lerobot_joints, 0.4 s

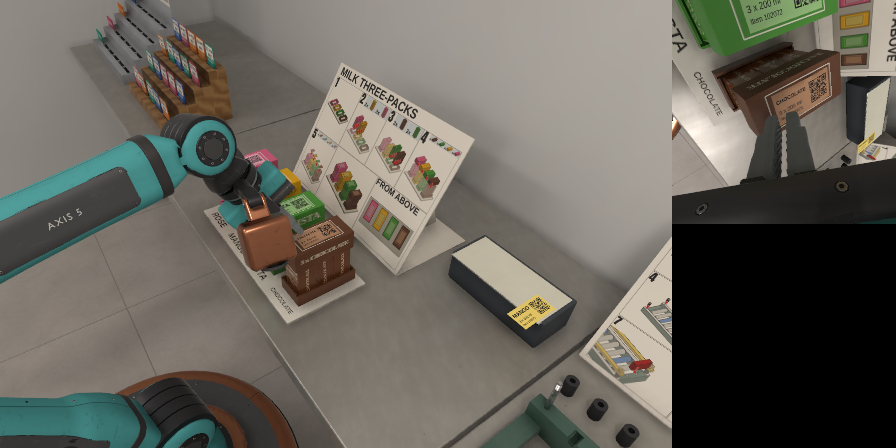R joints -12 -43 129 -17 64 107, 350 1 162, 53 -16 -84, 85 2 53, 7. Base. Camera 80 -555 694, 42 64 -64, 84 -54 0
{"j1.pos": -12.0, "j2.pos": -42.5, "j3.pos": 129.4, "j4.pos": -17.2, "j5.pos": 64.2, "j6.pos": 107.3, "grip.pos": 6, "forward.pos": 0.0, "left.pos": 0.0, "turn_left.pos": 0.0}

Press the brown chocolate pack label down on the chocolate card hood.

{"j1.pos": -10.5, "j2.pos": -41.7, "j3.pos": 128.9, "j4.pos": -15.4, "j5.pos": 63.4, "j6.pos": 105.2, "grip.pos": 8, "forward.pos": 0.1, "left.pos": -0.2, "turn_left.pos": 0.0}
